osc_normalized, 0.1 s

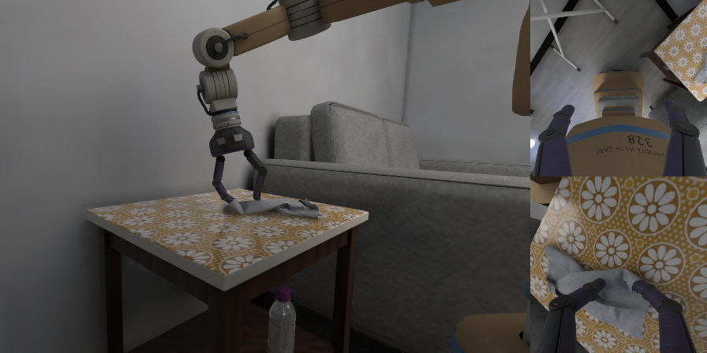R 374 -506 538, -24 1 -97, 97 -3 -24, 35, tips 0 -27 147, 0 25 147. L 284 -10 919, 0 0 -100, 0 -100 0, 126, tips 0 75 146, 0 -74 147. Camera 386 98 650, -9 -99 -11, -100 9 3

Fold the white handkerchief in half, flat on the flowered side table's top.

[0.011, -0.002, -0.003, 0.000, 0.000, 0.000, 0.58, 0.000, 0.022, 0.000, 0.000, 0.000, 0.000, 0.000, 0.000, 0.000, 0.000, 0.000, 0.000, -1.00, 0.000, 0.000, 0.000, 0.000, 0.000, 0.000]
